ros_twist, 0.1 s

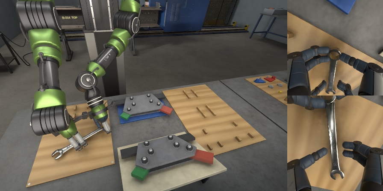R 529 -177 17, -4 20 -98, 92 40 4, 33, tips 0 -26 129, 12 25 131, -12 25 131. L 487 -81 9, 1 1 -100, 92 40 1, 19, tips 0 17 125, 12 -20 129, -12 -18 129. Base. Camera 909 -31 537, -73 24 -63, 29 96 4

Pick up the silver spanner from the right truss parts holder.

right_twist: {linear: {x: 0.000, y: 0.000, z: 0.000}, angular: {x: 0.00, y: 0.00, z: 0.00}}
right_gripper: {position: 0.034}
right_thumb: {thumb_x: 0.000, thumb_y: 0.000, thumb_z: 0.000}
right_index: {index_x: 0.000, index_y: 0.000, index_z: 0.000}
right_middle: {middle_x: 0.000, middle_y: 0.000, middle_z: 0.000}
left_twist: {linear: {x: 0.003, y: -0.003, z: 0.048}, angular: {x: 0.00, y: 0.00, z: 0.00}}
left_gripper: {position: 0.004}
left_thumb: {thumb_x: 0.000, thumb_y: 0.014, thumb_z: 0.005}
left_index: {index_x: 0.000, index_y: -0.009, index_z: 0.000}
left_middle: {middle_x: 0.000, middle_y: 0.000, middle_z: 0.000}
cmd_vel: {linear: {x: 0.000, y: 0.000}, angular: {z: 0.00}}
